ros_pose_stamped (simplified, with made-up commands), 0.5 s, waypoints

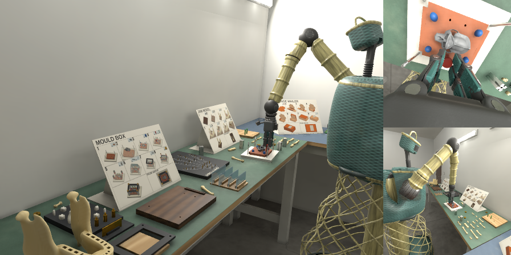R 540 26 946, 0 0 -100, 19 -98 0, 20. Base. Camera -272 1917 1487, 58 -78 -22, -79 -61 4
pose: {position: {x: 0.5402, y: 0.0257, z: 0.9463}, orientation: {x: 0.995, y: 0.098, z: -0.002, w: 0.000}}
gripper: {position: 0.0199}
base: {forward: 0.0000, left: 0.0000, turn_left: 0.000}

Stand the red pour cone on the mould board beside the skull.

pose: {position: {x: 0.5403, y: 0.0256, z: 0.9430}, orientation: {x: 0.995, y: 0.098, z: -0.001, w: 0.001}}
gripper: {position: 0.0004}
base: {forward: 0.0001, left: 0.0000, turn_left: 0.000}
